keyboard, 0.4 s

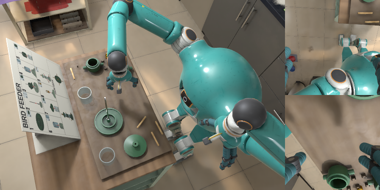R -27 912 532, 7 99 15, -100 8 -2, 86, tips 0 -52 145, 12 51 147, -12 51 147. L 276 705 211, 0 100 0, -37 0 93, 126, tips 0 75 145, 12 -74 147, -12 -74 147. Base. Camera 1019, 6 88 47, 100 -7 0

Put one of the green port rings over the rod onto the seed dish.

R> a21 r2 w63 i12 e39 l6
